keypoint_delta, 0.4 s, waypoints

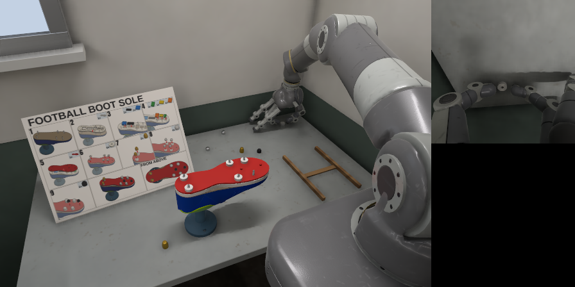R 265 646 1025, -3 99 14, -98 0 -18, 26, tips 0 -26 158, 30 125 157, 0 24 161, -30 125 157. Base. Camera 656, -1 59 81, 100 2 0

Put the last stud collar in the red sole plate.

R500505500495500499506501501t500504500i500500500m500495500r500499500
